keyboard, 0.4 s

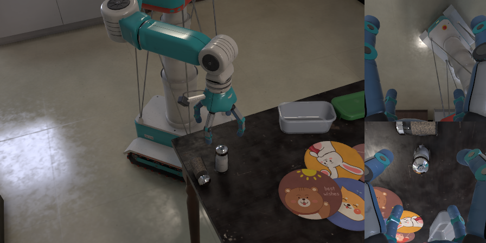R 54 706 732, 1 100 -1, 49 0 87, 100, tips 0 -56 123, 56 0 123, 0 57 123, -56 0 124. L 280 569 1269, 0 100 0, -44 0 -90, 126, tips 0 73 123, 73 0 123, 0 -73 123, -73 0 123. Camera 1611, -4 68 73, 100 6 0

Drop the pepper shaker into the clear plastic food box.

R> a38 f22 s24 i1 q2 j1
